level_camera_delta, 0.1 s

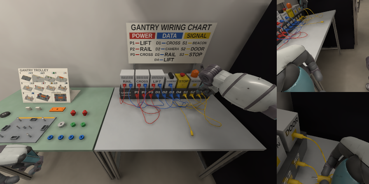R 483 465 587, -16 91 38, 97 20 -9, 0, tips 23 42 133, 27 68 135, 9 56 79. L -409 458 96, 14 97 -22, -86 0 -51, 12, tips 24 -35 133, 26 -81 136, 9 -54 93. Base. Head 0 37. Camera 602, 0 60 80, 100 0 0

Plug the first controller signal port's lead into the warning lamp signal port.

R503503534499510499500t503518491i504484490m500500500 L500500500500500500500t500500500m500500500 B500500500 E499500
